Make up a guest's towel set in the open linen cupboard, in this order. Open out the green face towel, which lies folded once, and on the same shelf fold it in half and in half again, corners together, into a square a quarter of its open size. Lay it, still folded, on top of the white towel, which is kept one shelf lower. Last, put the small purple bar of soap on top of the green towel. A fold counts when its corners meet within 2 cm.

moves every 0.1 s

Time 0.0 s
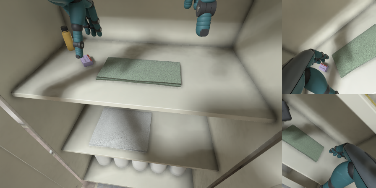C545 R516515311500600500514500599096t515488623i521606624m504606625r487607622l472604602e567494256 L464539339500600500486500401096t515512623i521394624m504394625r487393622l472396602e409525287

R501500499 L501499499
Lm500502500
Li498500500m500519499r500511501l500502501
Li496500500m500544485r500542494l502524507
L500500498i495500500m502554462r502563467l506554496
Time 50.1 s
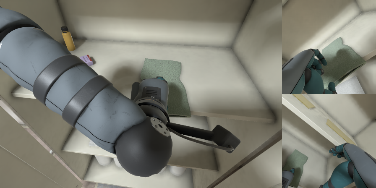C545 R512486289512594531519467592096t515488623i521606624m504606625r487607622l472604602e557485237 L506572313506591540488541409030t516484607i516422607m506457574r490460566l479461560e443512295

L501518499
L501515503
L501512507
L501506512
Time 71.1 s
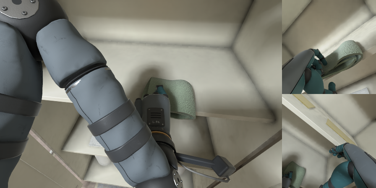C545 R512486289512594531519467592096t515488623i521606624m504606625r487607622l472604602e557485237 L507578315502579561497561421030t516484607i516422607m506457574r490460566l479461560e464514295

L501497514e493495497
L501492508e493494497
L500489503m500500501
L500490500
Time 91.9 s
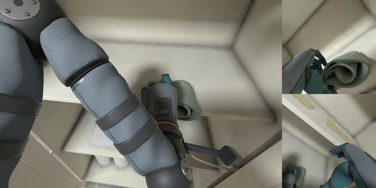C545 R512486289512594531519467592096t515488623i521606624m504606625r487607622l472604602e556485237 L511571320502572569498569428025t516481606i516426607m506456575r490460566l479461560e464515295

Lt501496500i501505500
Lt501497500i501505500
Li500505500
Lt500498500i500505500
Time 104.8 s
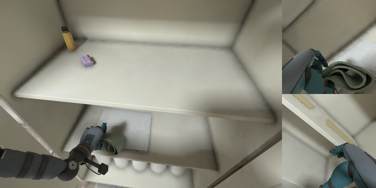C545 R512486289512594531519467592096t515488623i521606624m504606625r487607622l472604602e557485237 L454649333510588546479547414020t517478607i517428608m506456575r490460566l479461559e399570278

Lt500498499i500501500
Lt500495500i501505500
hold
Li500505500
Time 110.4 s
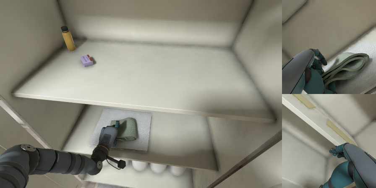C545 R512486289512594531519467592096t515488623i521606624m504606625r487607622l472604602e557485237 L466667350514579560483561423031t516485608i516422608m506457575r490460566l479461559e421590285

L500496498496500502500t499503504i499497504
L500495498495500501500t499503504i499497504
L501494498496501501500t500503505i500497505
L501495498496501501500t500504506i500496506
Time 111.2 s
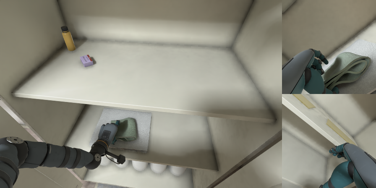C545 R512486289512594531519467592096t515488623i521606624m504606625r487607622l472604602e557485237 L466664348511586549481550416044t515493620i515412622m506457575r490460566l479461559e417584287

L501497501495500501500
L501498501496500501500t499505503i500496502
L501498501497500501500t501504501
L501499500
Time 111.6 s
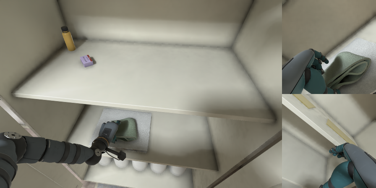C545 R512486289512594531519467592096t515488623i521606624m504606625r487607622l472604602e557485237 L466664349510590543480545413052t515499624i515408625m506457575r490460566l479461559e416581289

Lt500501500
L501499500500500500500
hold
L500499497t500499500
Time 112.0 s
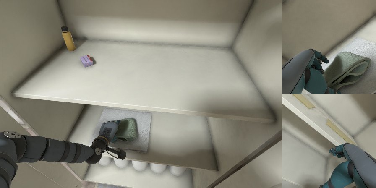C545 R512486289512594531519467592096t515488623i521606624m504606625r487607622l472604602e557485237 L466663349510590543480544413053t515500624i515407625m506457575r490460566l479461559e416581289

L498500490500499500500
L496499483499498501500
L495495477499495501500
L495492475498491500500
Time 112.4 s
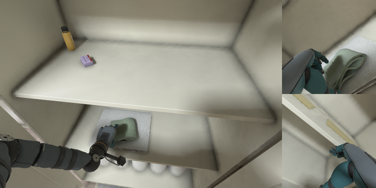C545 R512486289512594531519467592096t515488623i521606624m504606625r487607622l472604602e557485237 L464662341507590542485543411052t515499624i515407625m506457575r490460566l479461559e413581287

L496487478497488500500e494496498
L496485482497487501500e497495501
L497487486497489501500
L497490489498491500500
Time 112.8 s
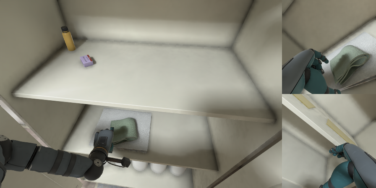C545 R512486289512594531519467592096t515488623i521606624m504606625r487607622l472604602e557485237 L462657334500592539501539408052t515499624i515407625m506457575r490460566l479461559e411580286

L498491491498493500500
L499494493498495500500
L500496496
hold
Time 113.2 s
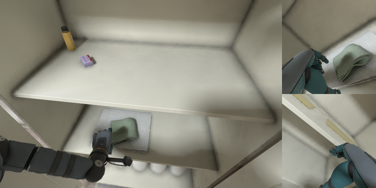C545 R512486289512594531519467592096t515488623i521606624m504606625r487607622l472604602e557485237 L461654331497593537507537407052t515499624i515407625m506457575r490460566l479461559e410579285

hold
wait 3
L501499501
hold
hold
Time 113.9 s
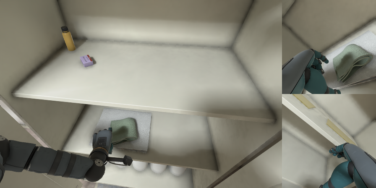C545 R512486289512594531519467592096t515488623i521606624m504606625r487607622l472604602e557485237 L461654332497593537506537407052t515499624i515407625m506457575r490460566l479461559e410579285

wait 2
Lt500502500i502497500m500500506
Lt500507500i505493500m499492527
Lt500510499i506492500m499465545
Lt500509498i506491499m501442539
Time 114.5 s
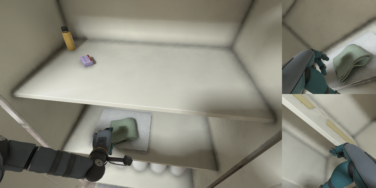C545 R512486289512594531519467592096t515488623i521606624m504606625r487607622l472604602e557485237 L461654332497593537506537407075t515507624i520399625m505435616r490460566l479461559e410579285

Lt500507498m501449519
Lt500504499i503497499
Li501499500m500490500
hold
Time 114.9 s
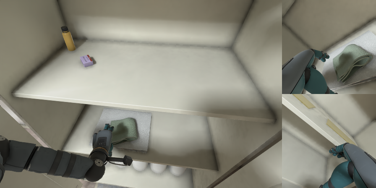C545 R512486289512594531519467592096t515488623i521606624m504606625r487607622l472604602e557485237 L461654332497593537506537407096t515513622i524394624m506395625r490460566l479461559e410579285

hold
L510495491499501500500t500494502i500505501m500501500
L520491483497503501500t500489502i500510501m500507500
L527488478496504501500i500512501m500512500e510501507
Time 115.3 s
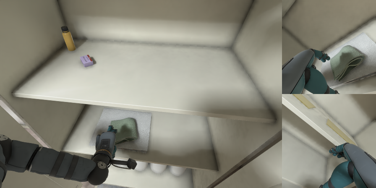C545 R512486289512594531519467592096t515488623i521606624m504606625r487607622l472604602e557485237 L467652327498594534504534406089t515504624i523402625m506399625r490460566l479461559e411580286

L531486475495505500500i500505500m500511500e513501509
L535484472494506500500t500496500i500503500m500505500e516503510
L537483470494506500500t500499500i500501500m501500500e519505510
L537483470494506500500t500493501i500504500m500502500r500500499l500500499e523507510
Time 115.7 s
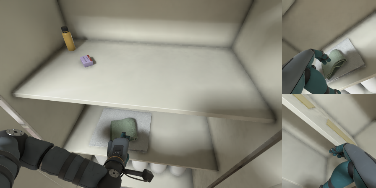C545 R512486289512594531519467592096t515488623i521606624m504606625r487607622l472604602e557485237 L482645314501597526495526403078t515500625i523407626m507406625r490460566l479461559e418581290

L537482470494506500500t500499500i500501500m500501500r500500501l500500501e526507511
L535476472494506501500t500493500i500503500m500504499r500500499l500500499e528505511
L531470476495505501500t500502499i500499500m500501500r500500501l500500501e528501511
L524462482497503500500e525496511
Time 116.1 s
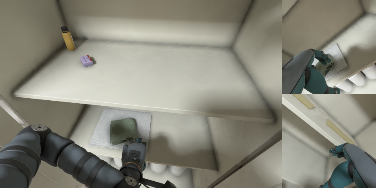C545 R512486289512594531519467592096t515488623i521606624m504606625r487607622l472604602e557485237 L496633302502598518487518402073t515496625i523409626m506409625r490460566l478461559e430583295

L518456488498501500500e523492512
L514457491m500499500e522489512
L512460493499500500500e525471519
L512459494499500500500e531445525
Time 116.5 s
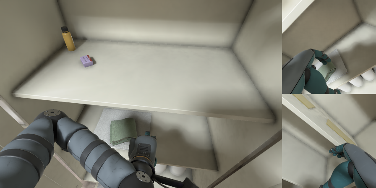C545 R512486289512594531519467592096t515488623i521606624m504606625r487607622l472604602e557485237 L503615299502599516487516402076t515499624i523408626m506408625r490460566l478461560e441576301

L512455494e532432521
L512452493499500500500e526436511
Re500500500 L510451493498499500500e518444504
L507450495498498500500e510445497
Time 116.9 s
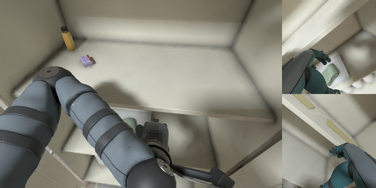C545 R512486289512594531519467592096t515488623i521606624m504606625r487607622l472604602e556485237 L507593296502599515488515402076t515499624i523408626m506407625r490460566l478461560e452549307

L504449497499497501500e503440492
L501450499499497501500e494439486
L499450500498496500500e487442480
L495451504498495500500e479448476
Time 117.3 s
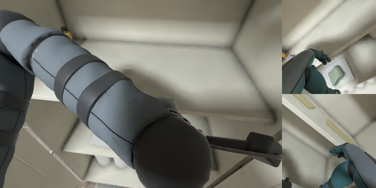C545 R512486289512594531519467592096t515488623i521606624m504606625r487607622l472604602e557485237 L508571297500599513494513401076t515499624i523408626m506407625r490460566l478461560e450522301

L489454511499494500500e472455473
L481464521499492500500e466467474
L474478531499491500500e463482479
L469489537499492500500e464498489
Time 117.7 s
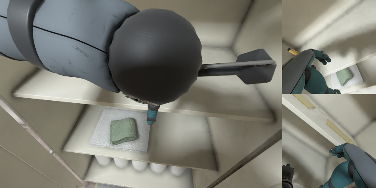C545 R512486289512594531519467592096t515488623i521606624m504606625r487607622l472604602e557485237 L499557308499599511505511401076t515499624i523408626m506407625r490460566l478461560e436507291

L468494539498492500500e468509496
L468496539498491500500
L468496538499491500500
L468496537500491500500
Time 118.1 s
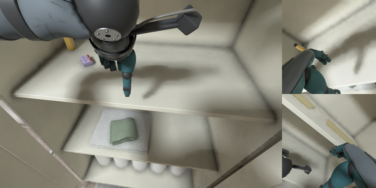C545 R512486289512594531519467592096t515488623i521606624m504606625r487607622l472604602e557485237 L484555325498600508518508402076t515499624i523408626m506407625r490460566l478461560e424512289

L468498537500492500500
L468501538500492500500
L468505537501491500500
L468507536501491501500e491510501
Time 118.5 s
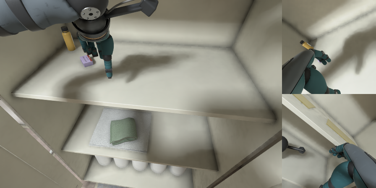C545 R512486289512594531519467592096t515488623i521606624m504606625r487607622l472604602e557485236 L470557342498600507531507405076t515499624i523408626m506407625r490460566l478461560e417518289

L468508536501492501500
L468508536501492500500
L469509535501492500500
L471508532502493501500
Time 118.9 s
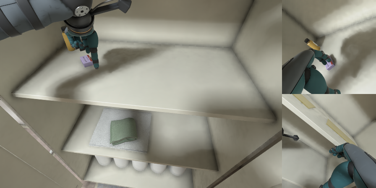C545 R512486289512594531519467592096t515488623i521606624m504606625r487607622l472604602e557485236 L456561359496600506542507410076t515499624i523408626m506407625r490460566l478461560e415523290

L475507528502494501500
L480506522501494500500
L486504517501496500500
L490502513501497501500
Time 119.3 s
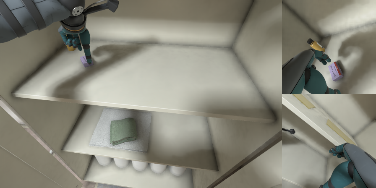C545 R512486289512594531519467592096t515488623i521606624m504606625r487607622l472604602e557485236 L447564368495600507549508413076t515499624i523408626m506407625r490460566l478461560e416526292

L492501510501497501500
L494502506501498500500
hold
L500499499
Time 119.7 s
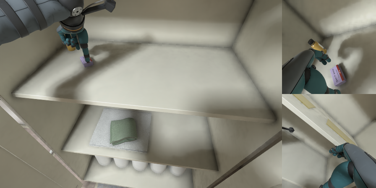C545 R512486289512594531519467592096t515488623i521606624m504606625r487607622l472604602e557485236 L445564371495600507551509414076t515499624i523408626m506407625r490460566l478461560e417527293

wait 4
L501499498
hold
hold
hold
L501506503499500500500
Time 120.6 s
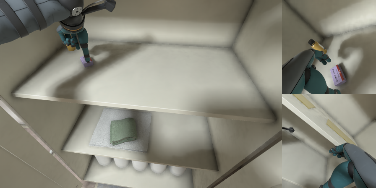C545 R512486289512594531519467592096t515488623i521606624m504606625r487607622l472604602e557485236 L445564371495600508551509414076t515499624i523408626m506407625r490460566l478461560e417527293

L501514506499499499500
L501516505499499499500
L501513503
L501509501
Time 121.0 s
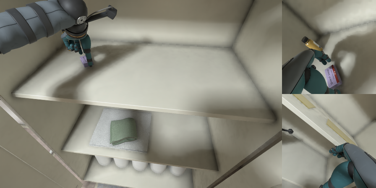C545 R512486289512594531519467592096t515488623i521606624m504606625r487607622l472604602e557485236 L445571374496600506551507415076t515499624i523408626m506407625r490460566l478461560e418529295

L501507499
hold
L501501498
hold
Lt500494500i500504500m500505500
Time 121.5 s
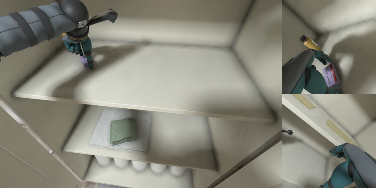C545 R512486289512594531519467592096t515488623i521606624m504606625r487607622l472604602e557485236 L445573374496600506551507415076t515499624i523408626m506408625r490460566l478461560e418530295

hold
Lt500494500i500504500m500505500
Lt500495500i500504500m500505500
Lt500495500i500504500m500505500
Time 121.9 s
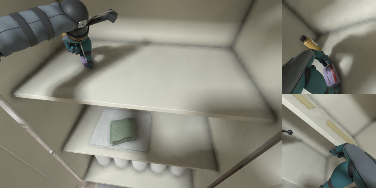C545 R512486289512594531519467592096t515488623i521606624m504606625r487607622l472604602e557485236 L445573374496600506551507415061t515491624i523414626m506415625r490460566l478461560e418530295

Lt500495500i500504500m500505500
Lt500496500i500505500m500505500
Lt500496500i500505500m500505500
Lt500501500i500505500m500502500
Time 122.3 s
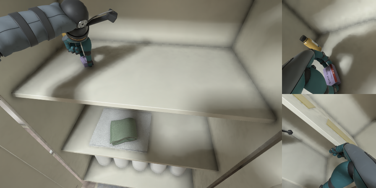C545 R512486289512594531519467592096t515488623i521606624m504606625r487607622l472604602e557485236 L445573374496600506551507415053t515488624i523419626m506420626r490460566l478461560e418530295

Li500505500m500499500
Lt500494500i500502500m500503500r500500499l501500499
Lt501485499i500503500m500506499r500500497l501500497
Lt502480497i499506499m500509498
